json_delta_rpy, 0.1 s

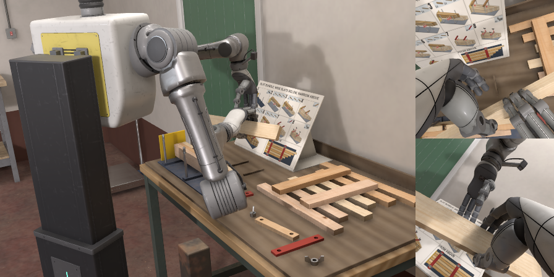R 521 -187 215, 82 -2 -57, 57 -9 82, 44, tips 14 21 134, 25 81 135, 7 82 135, -11 82 131. L 569 -152 262, -58 -1 -82, -81 13 57, 56, tips 13 -15 134, 25 -86 135, 6 -87 135, -11 -87 131. Base. Camera -906 -996 716, 79 54 -31, 54 -84 -8

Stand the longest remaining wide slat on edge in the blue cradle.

{"right": {"grip": 0.28}, "left": {"position": {"x": -2.2, "y": 0.7, "z": -5.1}, "grip": 0.50, "thumb": {"thumb_x": 1.0, "thumb_y": -3.9, "thumb_z": 0.0}, "index": {"index_x": 0.0, "index_y": 3.2, "index_z": 0.0}, "middle": {"middle_x": 0.0, "middle_y": 3.3, "middle_z": 0.4}, "ring": {"ring_x": 0.0, "ring_y": 3.1, "ring_z": 0.0}}}
